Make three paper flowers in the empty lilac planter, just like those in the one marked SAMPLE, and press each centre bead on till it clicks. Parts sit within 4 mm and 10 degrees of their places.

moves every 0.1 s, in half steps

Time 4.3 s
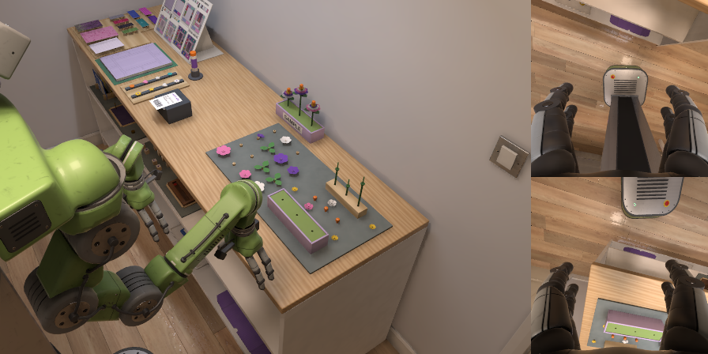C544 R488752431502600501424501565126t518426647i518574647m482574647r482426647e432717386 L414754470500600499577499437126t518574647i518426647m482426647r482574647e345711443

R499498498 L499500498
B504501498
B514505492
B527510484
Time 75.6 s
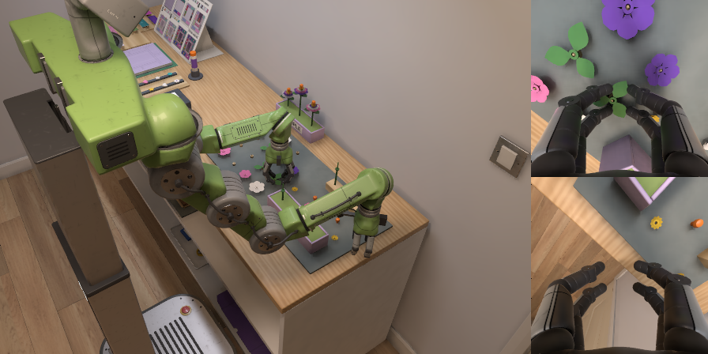C544 R570772465502600498520501598040t518472647i518528646m482528647r482472646e500733445 L512790551500600499600500495019t518518647i518483647m482483646r482518647e439725527

hold
L496496499
L497494500
L497494500
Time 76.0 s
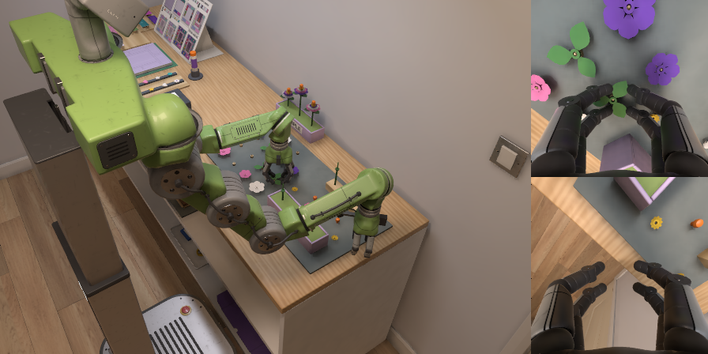C544 R570772465502600498520501598040t518472647i518528646m482528647r482472646e500733445 L512789551500600499600500495019t518518647i518483647m482483646r482518647e439725526

L497494500
L497494500
L497494500
L497494500
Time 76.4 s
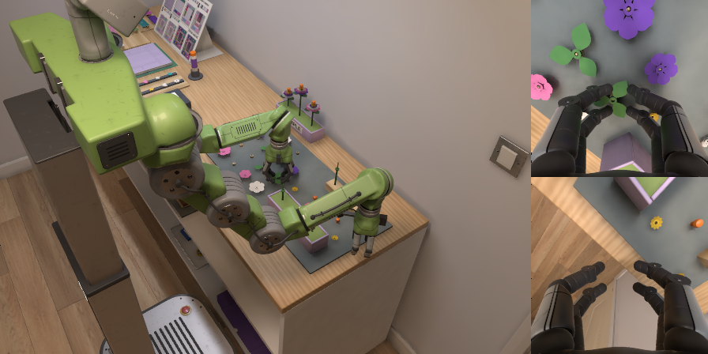C544 R570772465502600498520501598040t518472647i518528646m482528647r482472646e500733445 L512788551500600499600500496019t518518647i518483647m482483646r482518647e439725526

L497494500
hold
L497496500
hold
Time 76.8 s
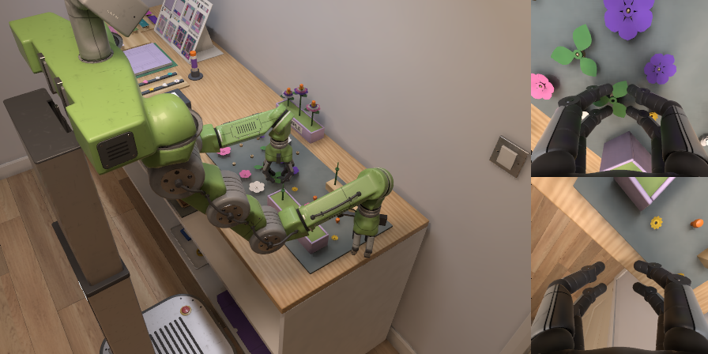C544 R570772465502600498520501598040t518472647i518528646m482528647r482472646e500733445 L512788551500600499600500495019t518518647i518483647m482483646r482518647e439724526

hold
hold
L497486498
L498470496500498500500
L499452492500496500500
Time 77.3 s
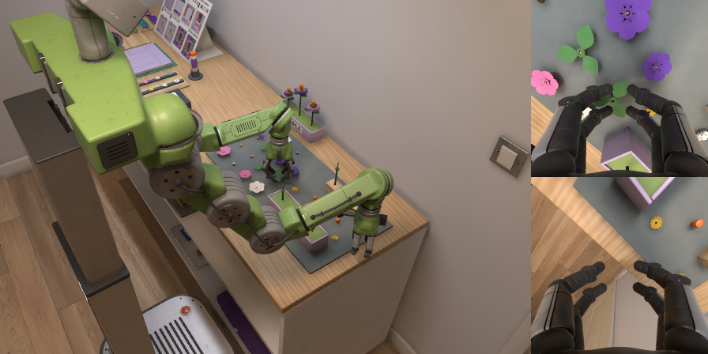C544 R570772465502600498520501598040t518472647i518528646m482528647r482472646e500733445 L512784551500600499600500496019t518518647i518483647m482483646r482518647e439724526

L498442489500494500500
L499430484
L498426476500496500500
L500430463
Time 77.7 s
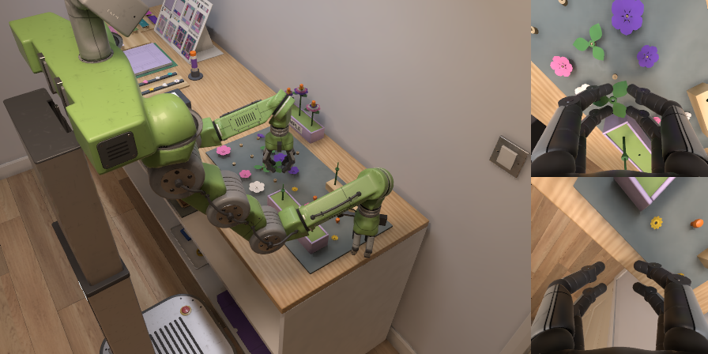C544 R570772465502600498520501598040t518472647i518528646m482528647r482472646e500733445 L512770546501600500600499500019t518518647i518483647m482483646r482518647e439720525

L502438450499496502500
L505444442499496502500
L507450436500496500500
L511458431500496500500
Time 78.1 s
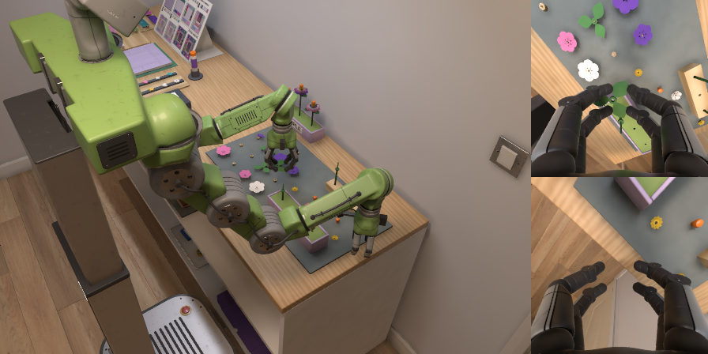C544 R570772465502600498520501598040t518472647i518528646m482528647r482472646e500733445 L514759534501600500600499502019t518518647i518483647m482483646r482518647e440715521

L510470428499496502500
L512486432499496502500
L513500438500496500500
L509506450500496500500
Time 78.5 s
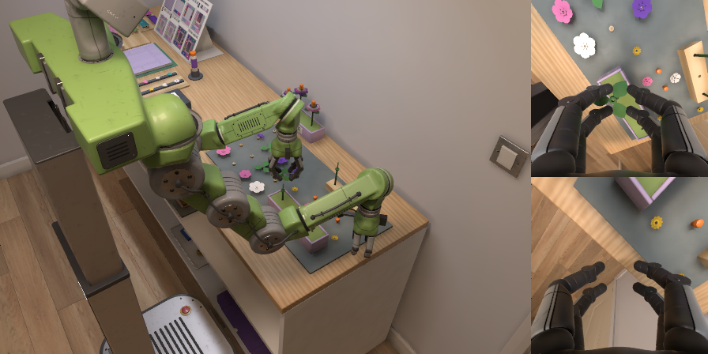C544 R570772465502600498520501598040t518472647i518528646m482528647r482472646e500733445 L517757521500600500600500505019t518517647i518483647m482483646r482518647e442714516

L505506462498496499500
L500502480
L498500493
hold
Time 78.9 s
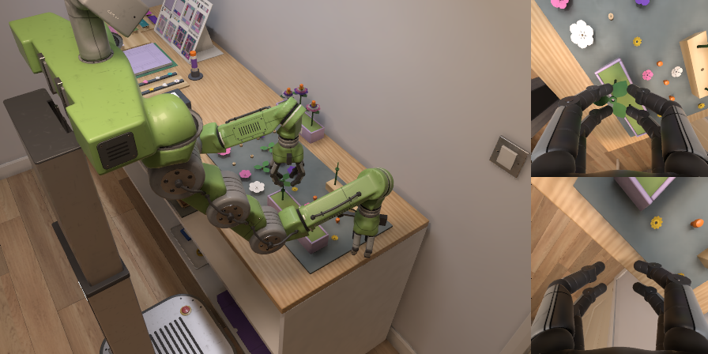C544 R570772465502600498520501598040t518472647i518528646m482528647r482472646e500733445 L518758517501600500600499507019t518517647i518483647m482483646r482518647e443714514

hold
hold
L497500500
L497502500
L497504500
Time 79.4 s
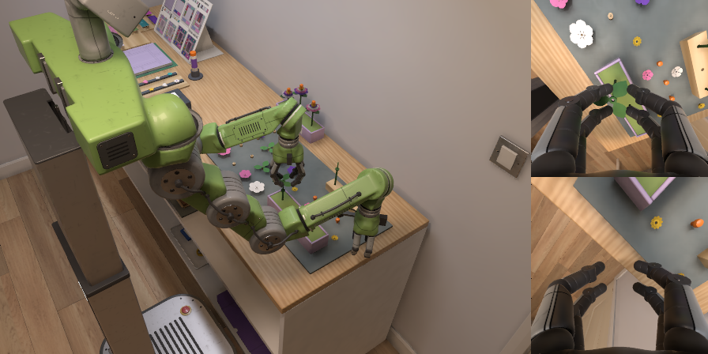C544 R570772465502600498520501598040t518472647i518528646m482528647r482472646e500733445 L518758517501600499600499507019t518517647i518483647m482483646r482518647e443715514

L496506502
L496508502
L494508501
L496506499
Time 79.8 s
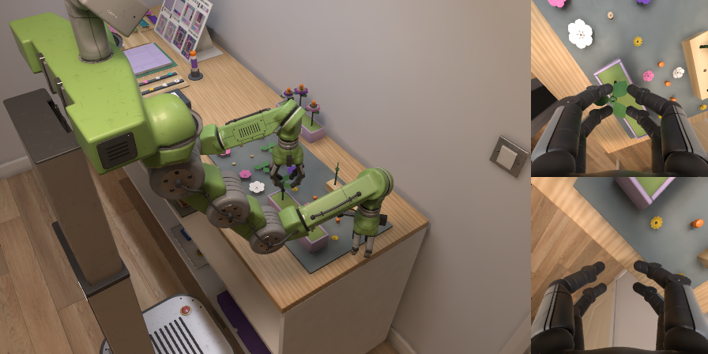C544 R570772465502600498520501598040t518472647i518528646m482528647r482472646e500733445 L518760517501600499600499507019t518517647i518483647m482483646r482518647e443716514

hold
L497500500
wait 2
L497500500
L499500502
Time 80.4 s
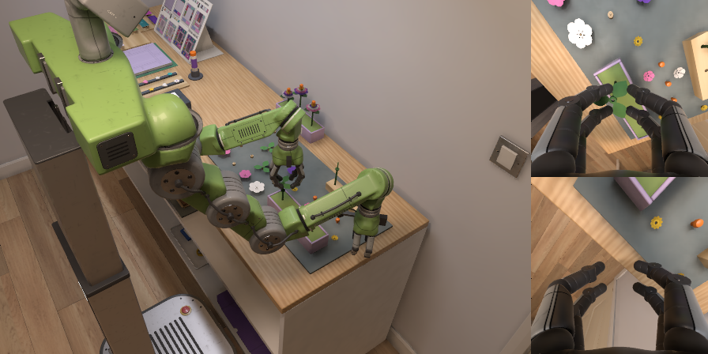C544 R570772465502600498520501598040t518472647i518528646m482528647r482472646e500733445 L518761517501600499600499507019t518517647i518483647m482483646r482518647e442716514

L499502502
L499504502
L497504500
L497504500
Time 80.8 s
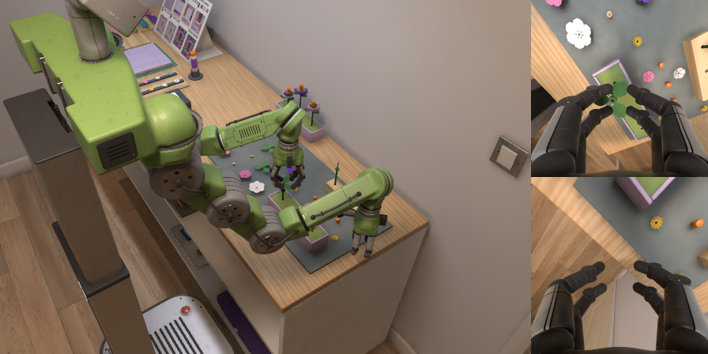C544 R570772465502600498520501598040t518472647i518528646m482528647r482472646e500733445 L518761517501600499600499507019t518517647i518483647m482483646r482518647e443716514

L494506501
hold
L497502500
L500502500
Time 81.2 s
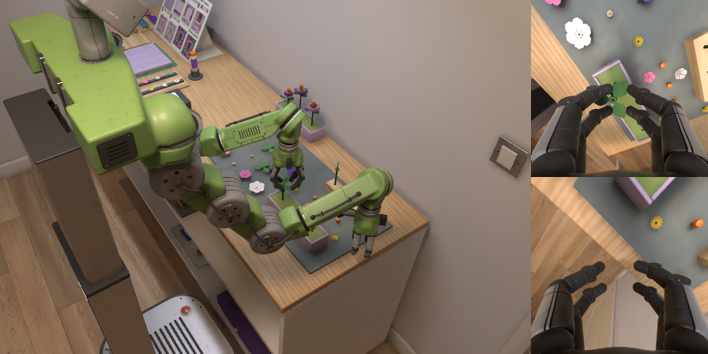C544 R570772465502600498520501598040t518472647i518528646m482528647r482472646e500733445 L518763517501600499600499507019t518517647i518483647m482483646r482518647e442717514

hold
hold
Lm500503500r500497499
Li500502500
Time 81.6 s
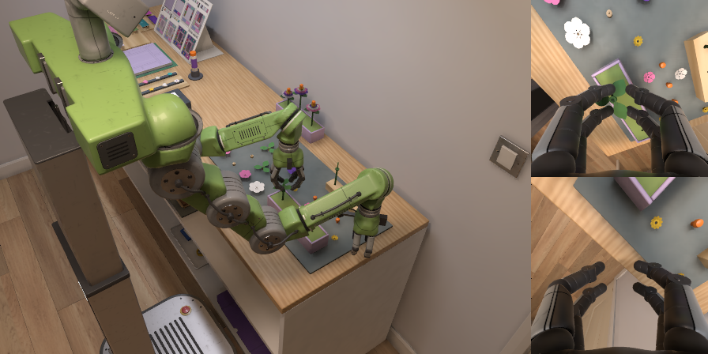C544 R570772465502600498520501598040t518472647i518528646m482528647r482472646e500733445 L518763517501600499600499507013t518515646i518486646m482484646r482516646e443717514

hold
hold
hold
hold
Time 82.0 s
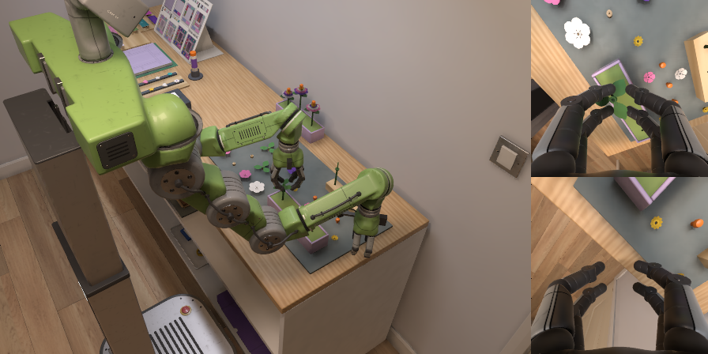C544 R570772465502600498520501598040t518472647i518528646m482528647r482472646e500733445 L518763517501600499600499507013t518515646i518487646m482484646r482516646e443717514

hold
hold
hold
hold
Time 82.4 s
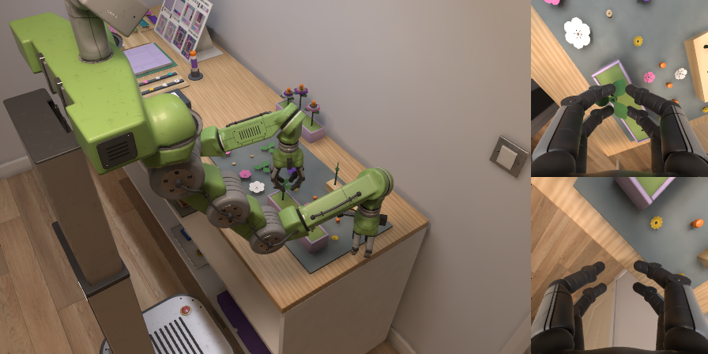C544 R570772465502600498520501598040t518472647i518528646m482528647r482472646e500733445 L518763517501600499600499507013t518515646i518487646m482485646r482516646e443717514

hold
hold
hold
hold
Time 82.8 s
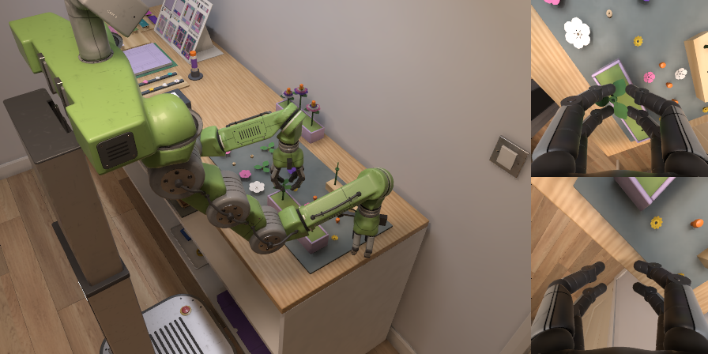C544 R570772465502600498520501598040t518472647i518528646m482528647r482472646e500733445 L518763517501600499600499507013t518515646i518487646m482485646r482516646e443717514

hold
hold
hold
hold
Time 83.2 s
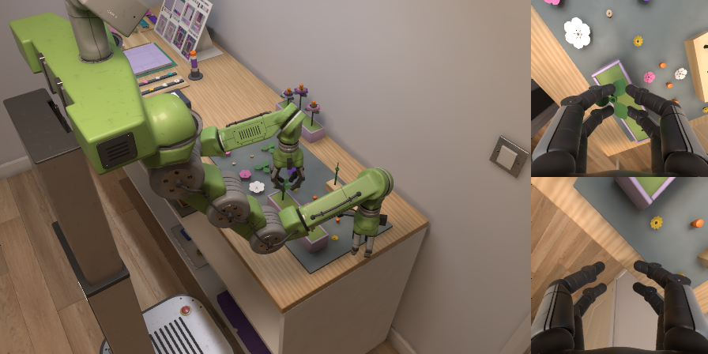C544 R570772465502600498520501598040t518472647i518528646m482528647r482472646e500733445 L518763517501600499600499507013t518515646i518487646m482485646r482516646e443717514

hold
hold
hold
hold
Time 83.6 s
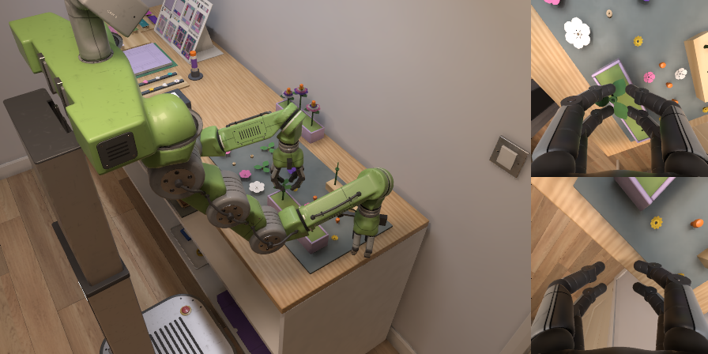C544 R570772465502600498520501598040t518472647i518528646m482528647r482472646e500733445 L518763517501600499600499507013t518515646i518487646m482485646r482516646e443717514

hold
hold
hold
hold
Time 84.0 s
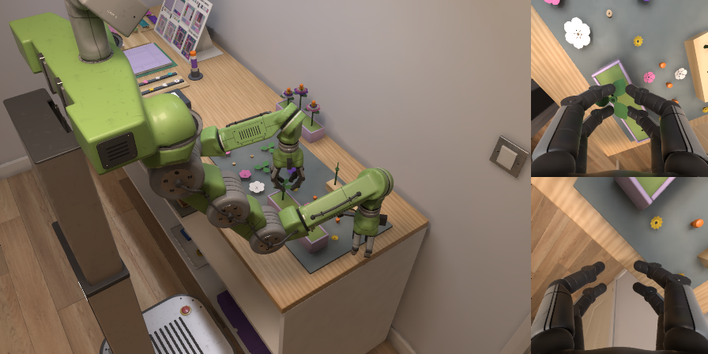C544 R570772465502600498520501598040t518472647i518528646m482528647r482472646e500733445 L518763517501600499600499507013t518515646i518487646m482485646r482516646e443717514

hold
hold
hold
hold
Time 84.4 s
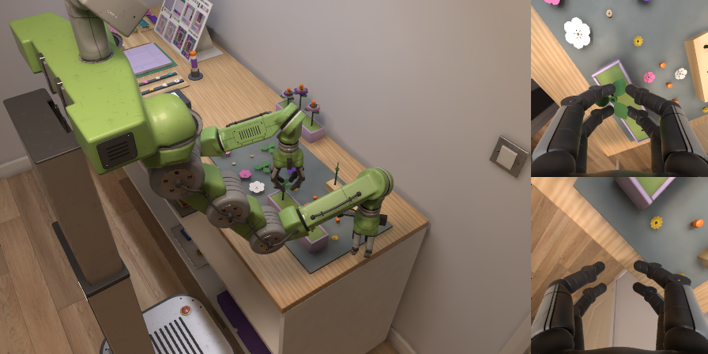C544 R570772465502600498520501598040t518472647i518528646m482528647r482472646e500733445 L518763517501600499600499507013t518515646i518487646m482485646r482516646e443717514

hold
hold
hold
hold
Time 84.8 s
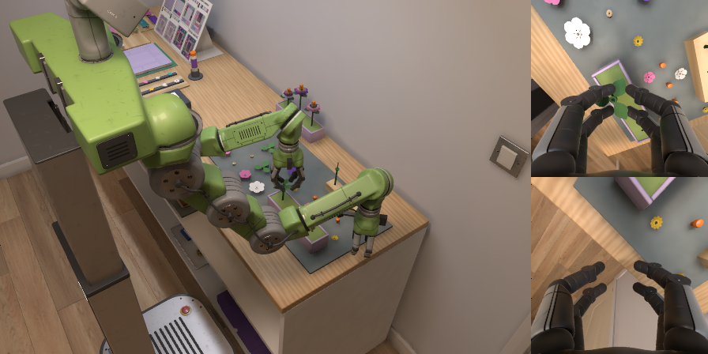C544 R570772465502600498520501598040t518472647i518528646m482528647r482472646e500733445 L518763517501600499600499507013t518515646i518487646m482485646r482516646e443717514

hold
hold
hold
hold
